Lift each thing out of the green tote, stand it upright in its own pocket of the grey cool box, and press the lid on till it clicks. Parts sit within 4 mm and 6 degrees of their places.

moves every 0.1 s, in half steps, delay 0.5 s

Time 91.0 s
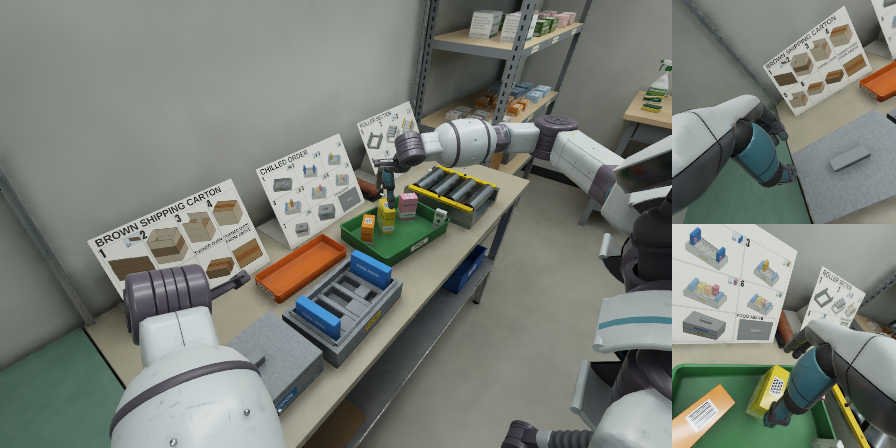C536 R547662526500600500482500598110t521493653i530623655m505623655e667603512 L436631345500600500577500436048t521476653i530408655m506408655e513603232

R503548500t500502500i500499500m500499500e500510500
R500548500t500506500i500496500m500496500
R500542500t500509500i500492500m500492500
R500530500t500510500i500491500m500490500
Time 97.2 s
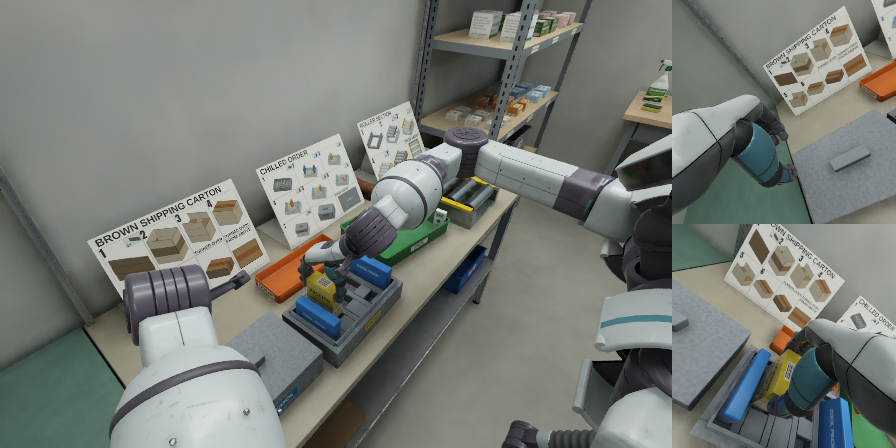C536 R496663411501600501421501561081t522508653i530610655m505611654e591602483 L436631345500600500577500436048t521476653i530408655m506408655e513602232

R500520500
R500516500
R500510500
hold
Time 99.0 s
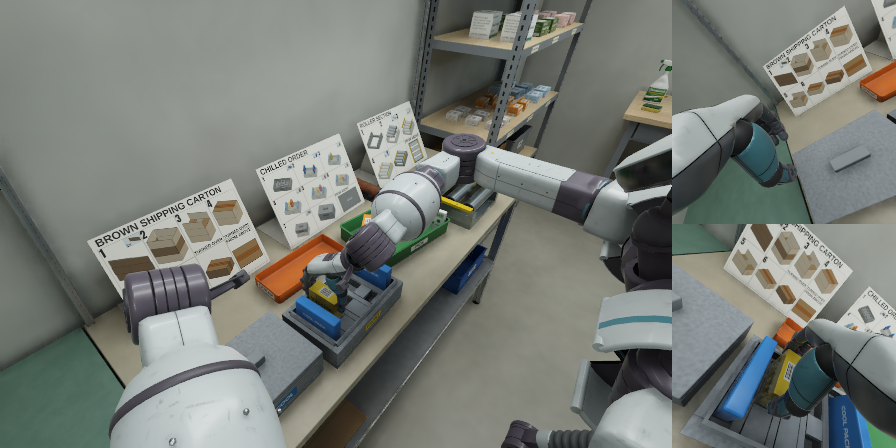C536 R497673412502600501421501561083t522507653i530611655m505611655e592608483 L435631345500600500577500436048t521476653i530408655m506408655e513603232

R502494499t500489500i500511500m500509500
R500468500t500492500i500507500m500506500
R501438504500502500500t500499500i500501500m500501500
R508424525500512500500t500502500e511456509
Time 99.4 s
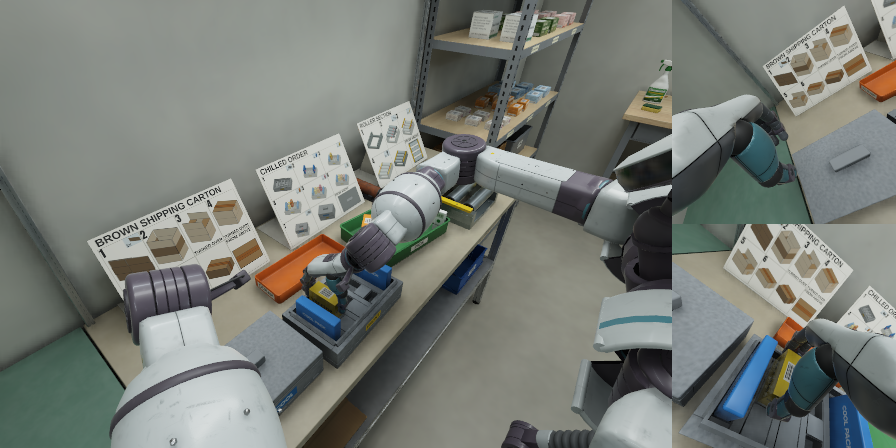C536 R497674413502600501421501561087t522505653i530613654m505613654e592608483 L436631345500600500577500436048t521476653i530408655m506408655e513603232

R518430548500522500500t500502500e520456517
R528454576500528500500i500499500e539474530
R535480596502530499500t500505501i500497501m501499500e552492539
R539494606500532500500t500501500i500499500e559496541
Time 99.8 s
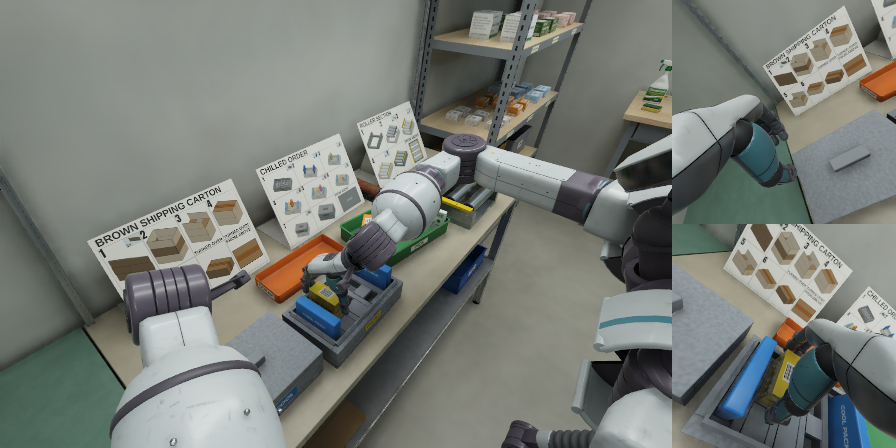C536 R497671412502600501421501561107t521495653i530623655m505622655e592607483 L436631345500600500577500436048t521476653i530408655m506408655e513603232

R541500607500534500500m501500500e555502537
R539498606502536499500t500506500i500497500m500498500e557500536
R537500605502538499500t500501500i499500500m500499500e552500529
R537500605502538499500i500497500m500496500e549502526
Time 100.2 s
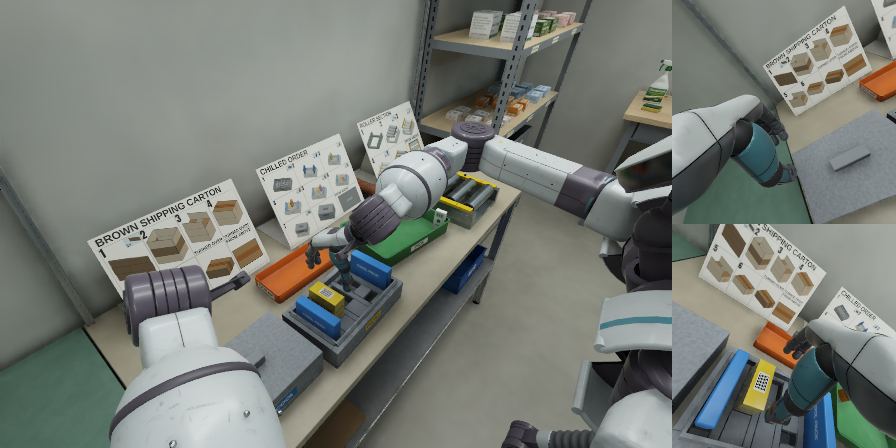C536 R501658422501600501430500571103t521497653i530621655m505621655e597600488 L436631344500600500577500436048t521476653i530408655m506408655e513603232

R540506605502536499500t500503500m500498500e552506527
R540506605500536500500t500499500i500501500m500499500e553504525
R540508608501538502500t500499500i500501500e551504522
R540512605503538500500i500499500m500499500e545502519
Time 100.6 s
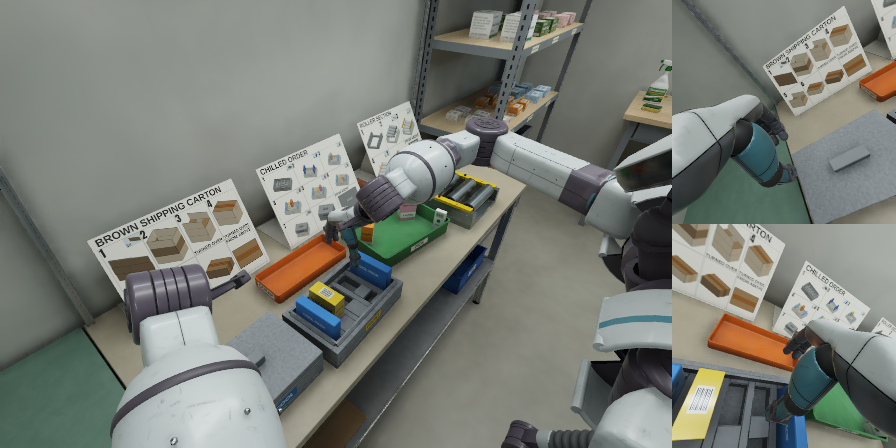C536 R509657445501600500450500586098t522500653i530619655m506620655e610600496 L436631345500600500577500436048t521476653i530408655m506408655e513603232

R539514604502536499500t500499500e539480514
R538516602502536499500e537478513
R536516598503536500500e533494511
R530516577503528500500e526508509
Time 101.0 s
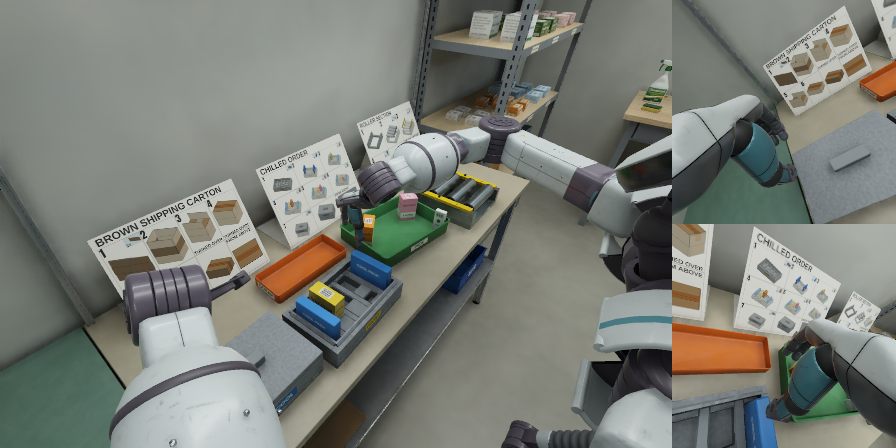C536 R517657467501600499475501597093t522503653i530617655m506617655e621600502 L436631345500600500577500436048t521476653i530408655m506408655e513603232

R520510554501518502500e518506506
R509504526500510500500
hold
R499500498502500499500
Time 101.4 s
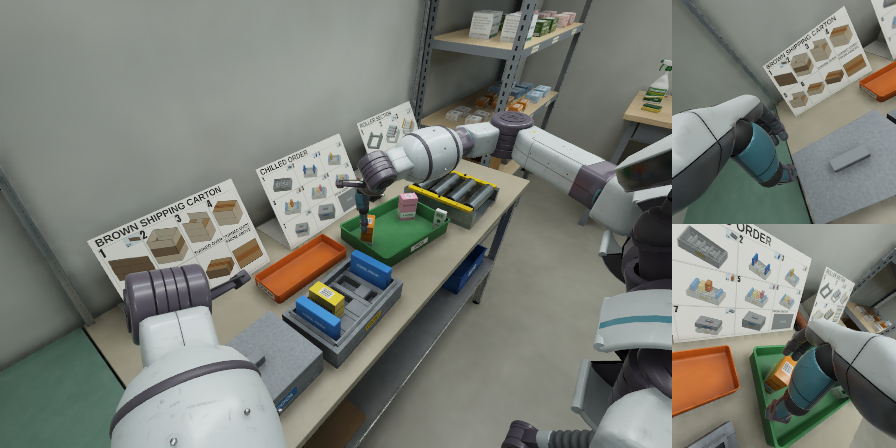C536 R525660489501600499502501600095t521501653i530616655m506616655e631598505 L436631345499600500577500436048t521476653i530408655m506408655e513603232

hold
hold
hold
R500518497500498500500
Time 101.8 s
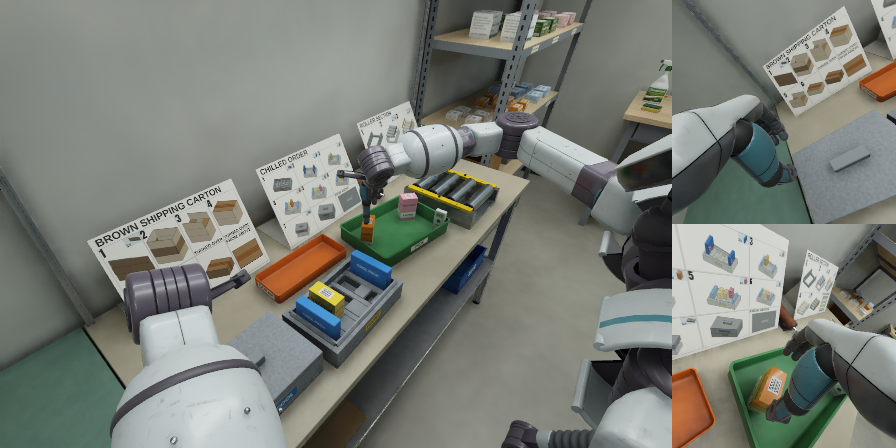C536 R530663502500600499518501598095t521500653i530616655m506616655e635599507 L436631345499600500577500436048t521476653i530408655m506408655e513603232

R500536494501498502500
R499548496
R499548498t500501500m500498500
R499546498t500504500i500496500m500495500e500516500
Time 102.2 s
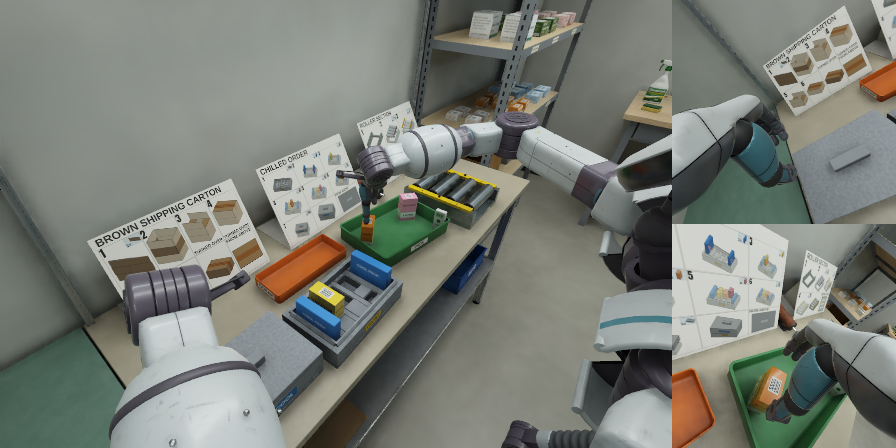C536 R530663502500600500518500598095t521500653i530616655m506616655e635599507 L436631344500600500577500436048t521476653i530408655m506408655e513603232

R502544499t500508500i500493500m500492500e500514500
R500528500t500510500i500490500m500490500
R500516500t500511500i500490500m500489500
Rt500510500i500489500m500489500
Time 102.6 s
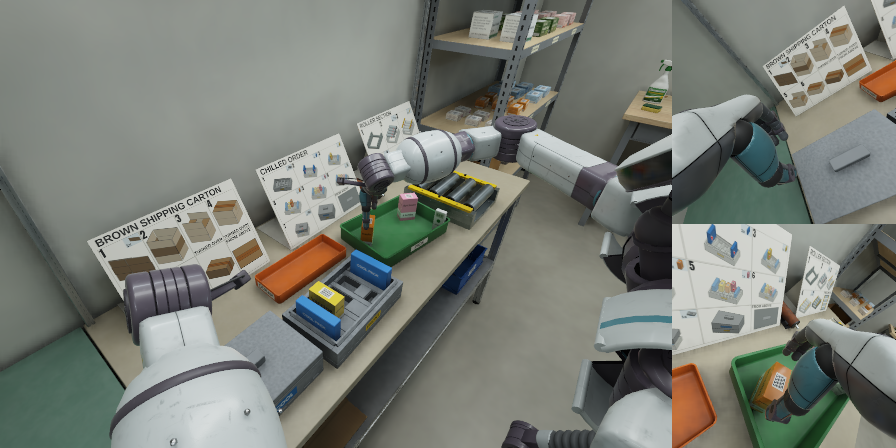C536 R530669501500600501517499599095t521500653i530616655m506616655e635603507 L436631345500600500577500436048t521476653i530408655m506408655e513603232

Rt500497500i500489500m500499500
Rt500511499i500494499m500497499
Rt501528497i500487498m500493498
Rt503541493i499481497m500489498
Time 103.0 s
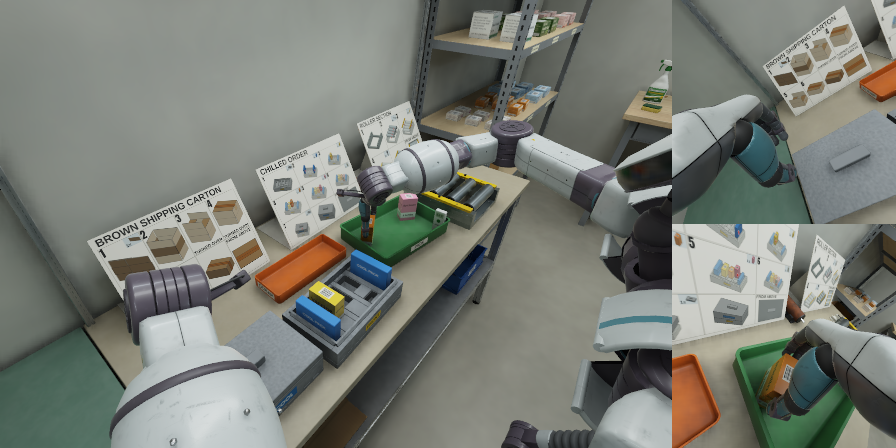C536 R530678501500600500517500599080t521508653i530608655m506608655e634606506 L436631345500600500577500436048t521476653i530408655m506408655e513603232

Rt503537494i499479497m500488498
Rt503539492i499475496m500484497
Ri500474496
R500490500
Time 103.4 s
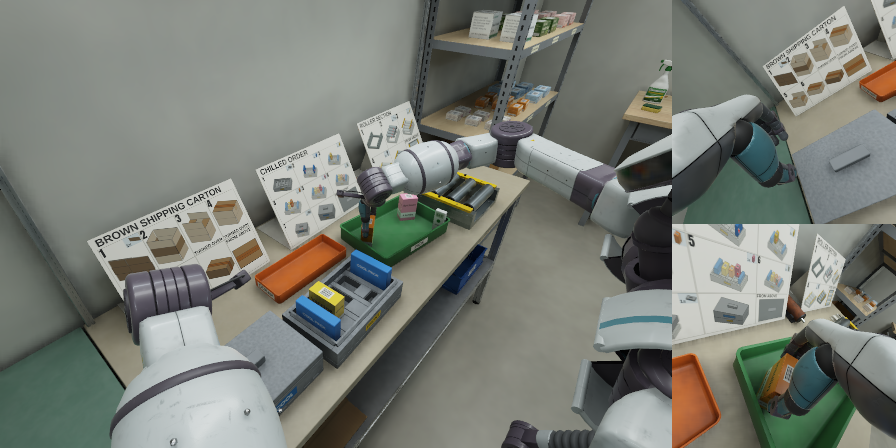C536 R530678501500600501517500599071t521509653i530600655m506602655e634606506 L436631345500600500577500436048t521476653i530408655m506408655e513603232

R500476500
R500454500
R500432500e504468502
R500410500e504456502
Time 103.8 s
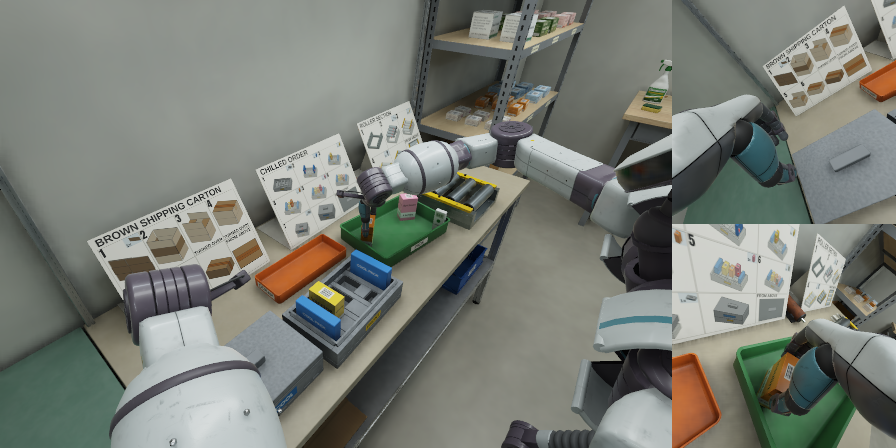C536 R530678501500600500517500599067t521514653i529602654m506602654e634606506 L436631345500600500577500436048t521476653i530408655m506408655e513603232

R500400500e506436500
R500408500e503426497
R499424498e500430494
R499458498e502456496
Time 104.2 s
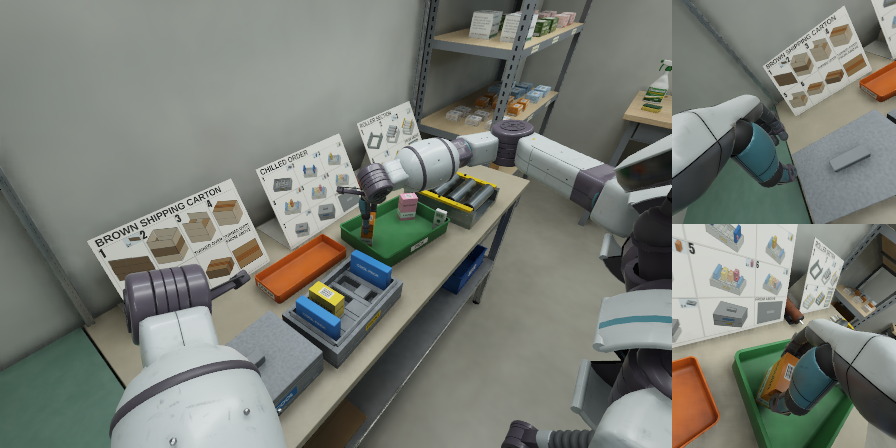C536 R530673501500600501517500599067t521514653i530601654m506602654e634605507 L436631345500600500577500436048t521476653i530408655m506408655e513603232

hold
R501500502499500498500
hold
hold
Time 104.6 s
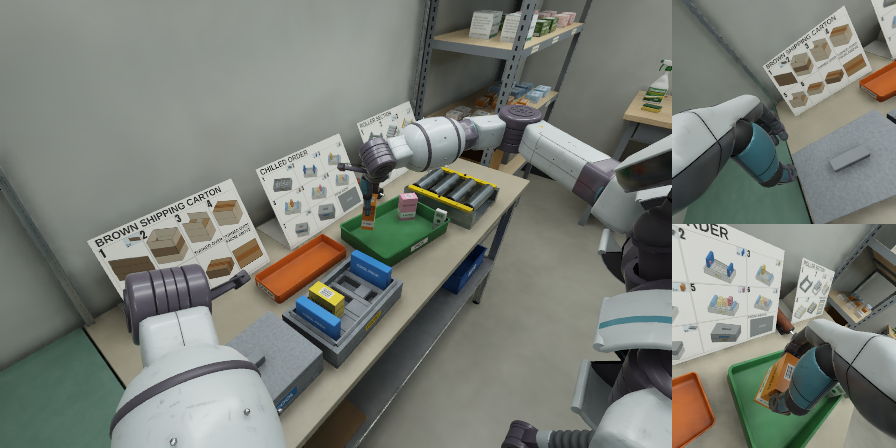C536 R530654501499600501517499599067t522514653i530601654m506602654e635592507 L436631345500600500577500436048t521476653i530408655m506408655e513603232

R500500500
hold
hold
R491490474500488500500
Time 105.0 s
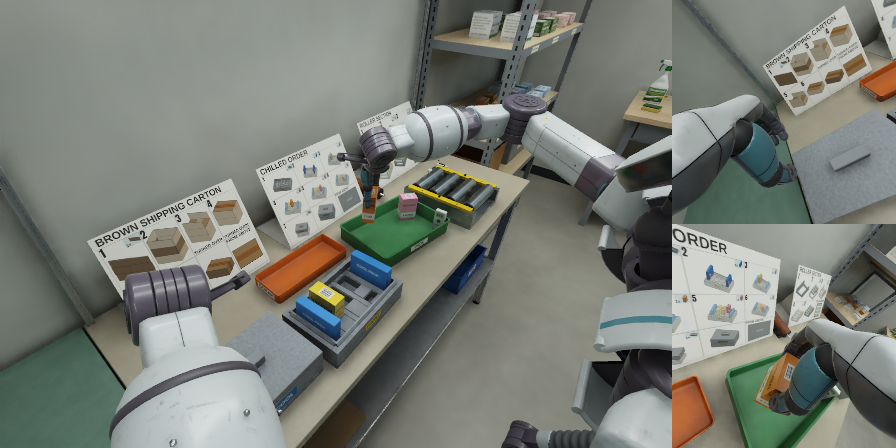C536 R530649501500600500517500599067t522514653i530601654m506602654e635587506 L436631345500600500577500436048t521476653i530408655m506408655e513603232

R482482445500476500500
R472476418500466500500e484484493
R467478407500462500500e474478488
R465480401500458500500e470480486
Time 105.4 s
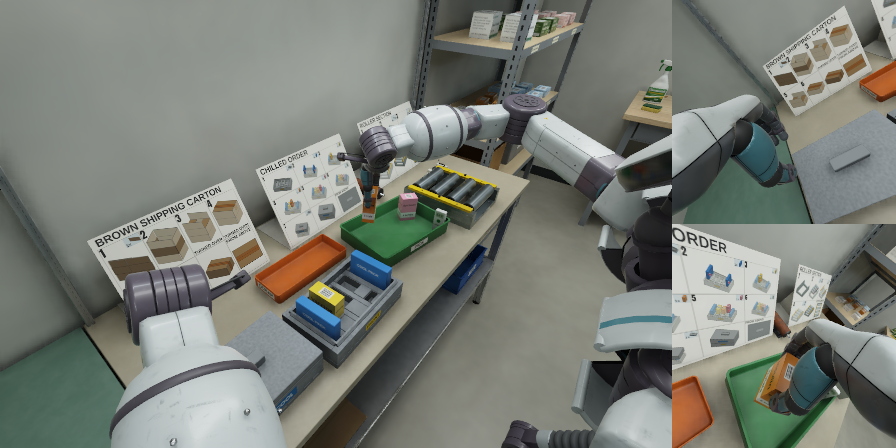C536 R530649501500600500517500599067t522514653i530601654m506602654e635587506 L436631345500600500577500436048t521476653i530408655m506408655e513603232

R465484401500458500500e471488488
R467496400499458498500e464496486
R464496399497458500500e463496484
R465502398497460500500e463496484
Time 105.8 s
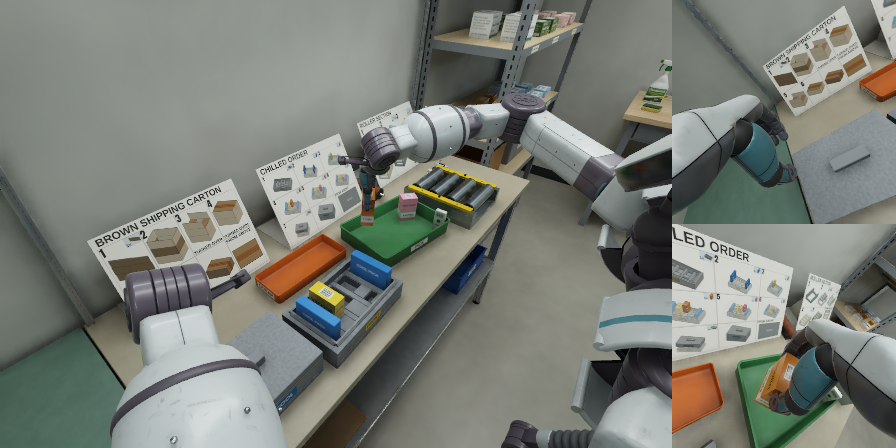C536 R527646491500600500502500600067t522514653i530601654m506602654e633585505 L436631345500600500577500436048t521476653i530408655m506408655e513603232

R467500400498460501500e460498481
R465500401500460500500e460496481
R465502398498458501500e456496477
R465510401497458500500
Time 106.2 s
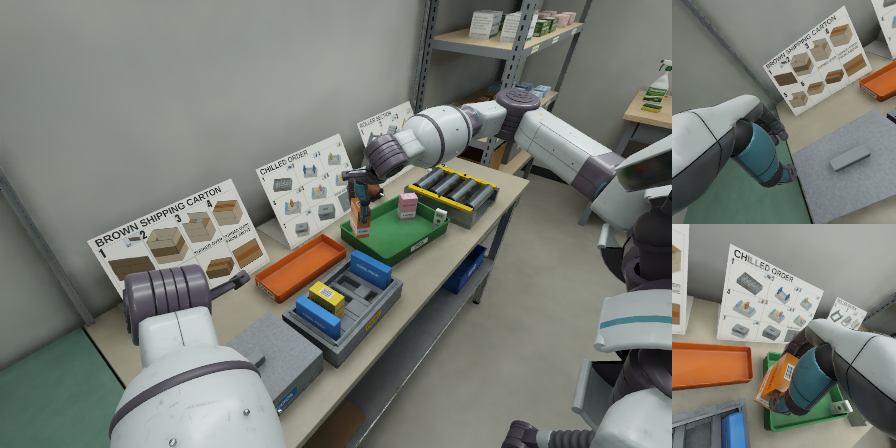C536 R519643470500600501471499596067t522514653i530601654m506602654e626582502 L436631345500600500577500436048t521476653i530408655m506408655e513603232

R467518407497460500500
R474534427498470501500
R482548452498480501500e474524488
R492562478498490501500e485530495
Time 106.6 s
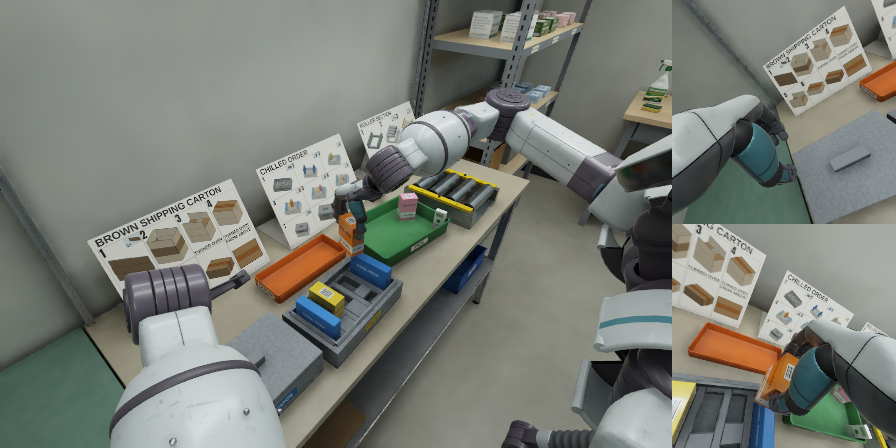C536 R512643448501600501444499583067t522514653i530601654m506602654e617581498 L436631345500600500577500436048t521476653i530408655m506408655e513603232

R498566491e492534499
R500560500
R501546502
R501524502
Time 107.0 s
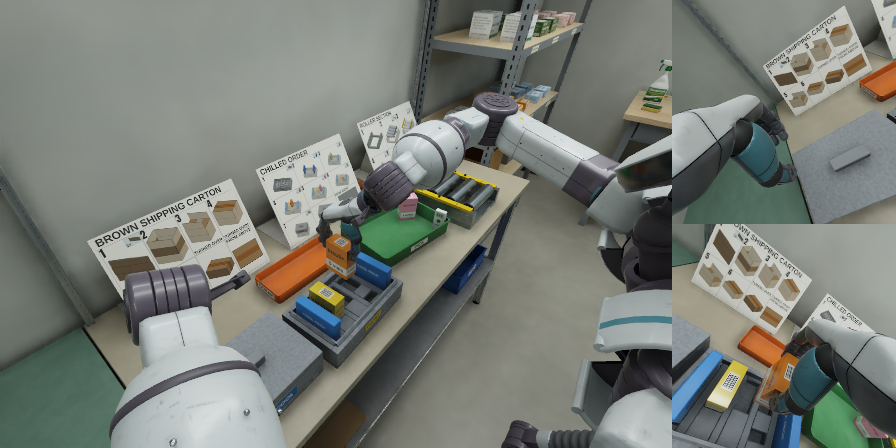C536 R505647429501600501424500565067t522514653i530601654m506602654e607583493 L436631344500600500577500436048t521476653i530408655m506408655e513603232

hold
hold
hold
hold
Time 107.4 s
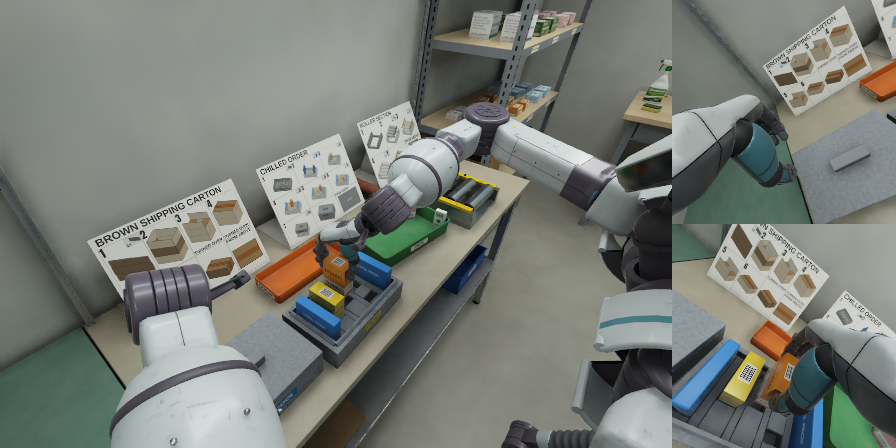C536 R504660426500600501421500561067t522514653i530601654m506602654e605590492 L436631345500600500577500436048t521476653i530408655m506408655e513603232

R502506499
R503512497
R502518499
R499520498
R500520500
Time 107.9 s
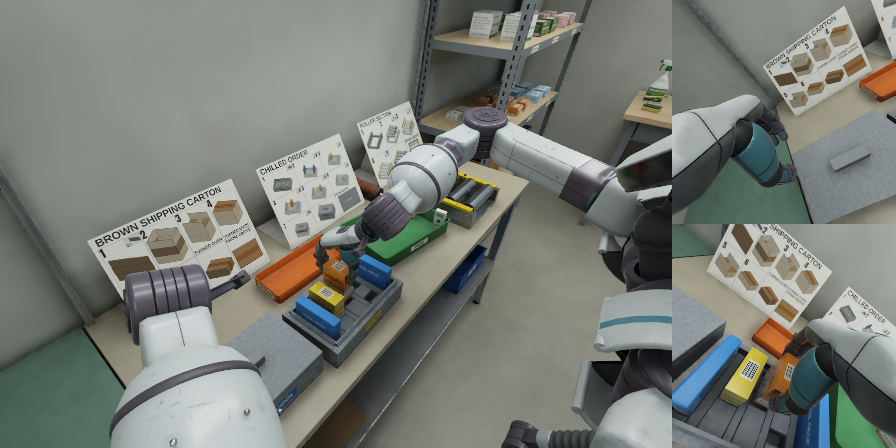C536 R504663426500600501421500561067t522514653i530601654m506602654e605592492 L436631345500600500577500436048t521476653i530408655m506408655e513603232

R500518500e495504497
R500510500 Le500498500
hold
hold
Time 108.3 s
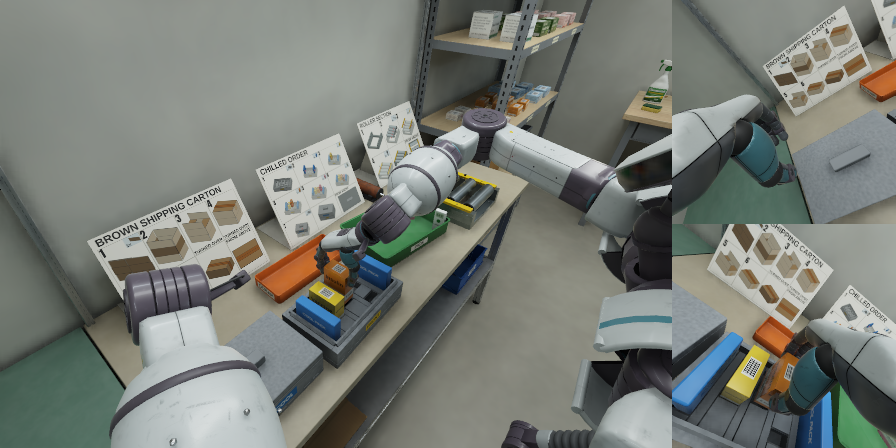C536 R505665426500600501421500561067t522514653i530601654m506602654e605593492 L436631345500600500577500436048t521476653i530408655m506408655e513603232

hold
hold
hold
R500508500
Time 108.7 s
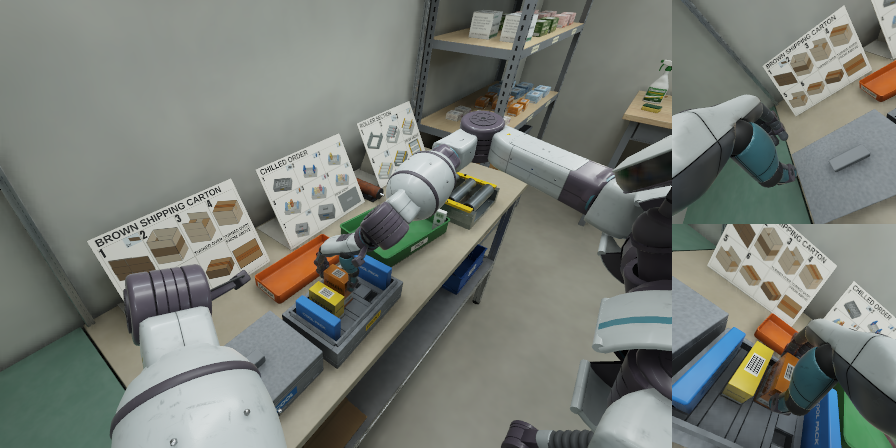C536 R505669425500600501421500561067t522514653i530601654m506602654e604595492 L436631345500600500577500436048t521476653i530408655m506408655e513603232

R500518500
R502524499
R500522500t501529496i499481498m500488498
R500514500t500510500i500493500m500496500
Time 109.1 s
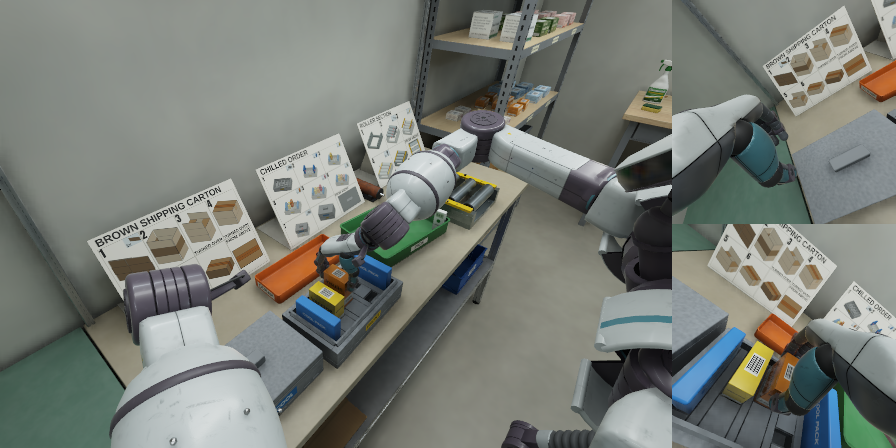C536 R505669426500600501421500561067t522514653i530601654m506602654e604594492 L436631345500600500577500436048t521476653i530408655m506408655e513603232

R500506500t500499500i500501500m500501500
hold
Rt500501500i500501500m500501500
Rt500501500
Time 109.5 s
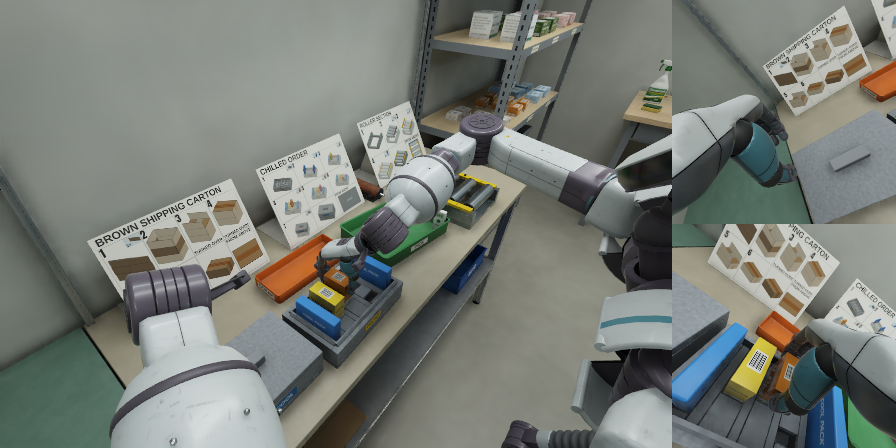C536 R505673425500600501421500561067t522514653i530601654m506602654e604597492 L436631345500600500577500436048t521476653i530408655m506408655e513603232

Rt500498500i500502500m500502500
Rt500494500i500506500m500506500
R500496500t500491500i500510500m500511500
R500472500t500494500i500507500m500508500
R503442503500502500500t501500500i500501500m500501500e508466503
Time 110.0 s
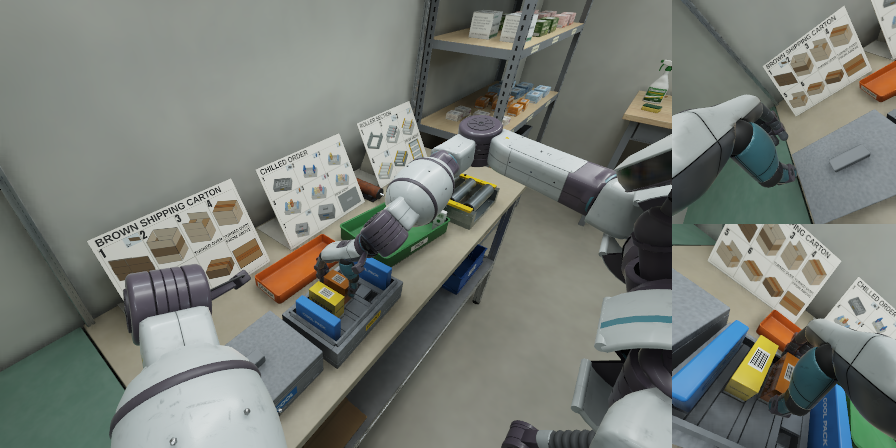C536 R505674426500600501421499561072t521511653i530604655m506604655e604598492 L436631345500600500577500436048t521476653i530408655m506408655e513603232

R514426517500510500500t500502500i500497500m500496500e516454507
R530430532500520500500t500501500i500499500m500499500e527456513
R551454551500526500500t500503500i500497500m500497500
R566476567502530499500i500498500m500499500
R575492578502532499500t500515500i500490500m500495499e568496536
